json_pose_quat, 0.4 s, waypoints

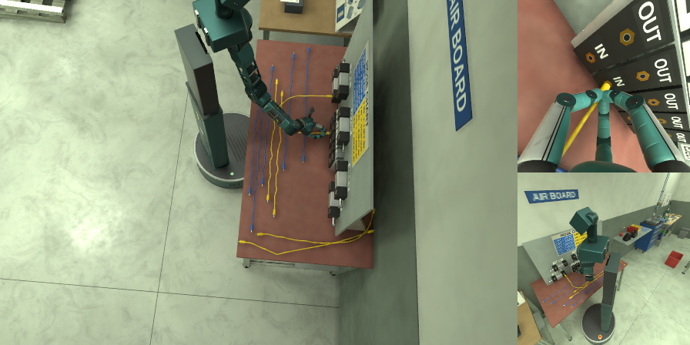R 409 -374 52, 74 -47 -48, -26 -86 43, 0, tips 0 -10 152, 3 2 151, -9 5 153. Base. Camera -346 -1001 2122, 15 26 -95, 90 -43 3
{"arm": {"position": [0.409, -0.374, 0.052], "rotation": [0.261, 0.861, -0.018, 0.435], "gripper": 0.000, "thumb": [0.000, -0.010, 0.152], "index": [0.003, 0.002, 0.151], "middle": [-0.009, 0.005, 0.153]}, "base": [0.000, 0.000, 0.000]}

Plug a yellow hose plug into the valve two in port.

{"arm": {"position": [0.419, -0.381, 0.054], "rotation": [0.264, 0.859, -0.018, 0.438], "thumb": [0.000, -0.005, 0.150], "index": [-0.002, -0.002, 0.148], "middle": [0.000, 0.000, 0.148]}}
